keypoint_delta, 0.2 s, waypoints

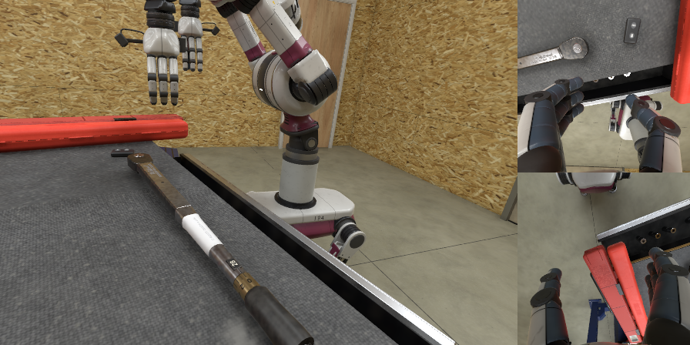R -232 21 1061, 0 100 0, 32 0 -95, 126, tips 0 -75 145, 23 74 147, 0 74 147, -23 74 147. L -224 87 730, 1 100 0, -30 0 95, 64, tips 0 43 145, 23 -38 146, 0 -38 146, -23 -38 146. Camera 447, 3 34 94, 100 -8 0

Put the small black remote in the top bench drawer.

R500500500 L460512511497500504500500496t500501500i500497500m500497500r500497500
